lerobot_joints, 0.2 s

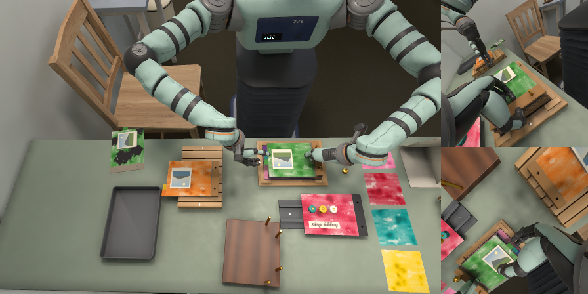R joints 98 66 -86 102 131 -63 156, 538 -86 96, 0 91 -42, 0 -42 -91, 50, tips 13 8 104, 20 70 105, 5 71 105. L joints 87 54 -73 87 143 -78 -21, 514 97 48, -26 5 -96, 0 100 5, 9, tips 14 -23 91, 15 -53 92, 5 -37 55. Torso joints 150. Base. Camera 892 -164 883, -45 -6 -89, -2 100 -5
{"right_j1.pos": 98.4, "right_j2.pos": 65.8, "right_j3.pos": -86.1, "right_j4.pos": 102.3, "right_j5.pos": 130.8, "right_j6.pos": -63.0, "right_j7.pos": 155.7, "right_grip.pos": 62, "right_thumb_x.pos": 13.0, "right_thumb_y.pos": 7.8, "right_thumb_z.pos": 104.4, "right_index_x.pos": 20.0, "right_index_y.pos": 70.1, "right_index_z.pos": 105.2, "right_middle_x.pos": 5.3, "right_middle_y.pos": 70.6, "right_middle_z.pos": 105.2, "left_j1.pos": 86.9, "left_j2.pos": 54.0, "left_j3.pos": -73.2, "left_j4.pos": 86.6, "left_j5.pos": 142.7, "left_j6.pos": -77.7, "left_j7.pos": -21.3, "left_grip.pos": 11, "left_thumb_x.pos": 14.2, "left_thumb_y.pos": -22.9, "left_thumb_z.pos": 91.4, "left_index_x.pos": 14.7, "left_index_y.pos": -52.8, "left_index_z.pos": 91.9, "left_middle_x.pos": 5.1, "left_middle_y.pos": -36.7, "left_middle_z.pos": 55.5, "t1.pos": 150.1, "forward.pos": 0.0, "left.pos": 0.0, "turn_left.pos": 0.0}

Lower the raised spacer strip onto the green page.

{"right_j1.pos": 98.4, "right_j2.pos": 65.8, "right_j3.pos": -86.1, "right_j4.pos": 102.3, "right_j5.pos": 130.8, "right_j6.pos": -63.0, "right_j7.pos": 155.7, "right_grip.pos": 63, "right_thumb_x.pos": 13.1, "right_thumb_y.pos": 7.9, "right_thumb_z.pos": 104.5, "right_index_x.pos": 20.0, "right_index_y.pos": 70.3, "right_index_z.pos": 105.3, "right_middle_x.pos": 5.3, "right_middle_y.pos": 70.8, "right_middle_z.pos": 105.3, "left_j1.pos": 86.4, "left_j2.pos": 53.8, "left_j3.pos": -73.2, "left_j4.pos": 86.5, "left_j5.pos": 142.2, "left_j6.pos": -77.3, "left_j7.pos": -21.6, "left_grip.pos": 0, "left_thumb_x.pos": 14.0, "left_thumb_y.pos": -26.1, "left_thumb_z.pos": 90.0, "left_index_x.pos": 15.0, "left_index_y.pos": -49.4, "left_index_z.pos": 90.4, "left_middle_x.pos": 5.1, "left_middle_y.pos": -36.7, "left_middle_z.pos": 55.4, "t1.pos": 150.1, "forward.pos": 0.0, "left.pos": 0.0, "turn_left.pos": 0.0}
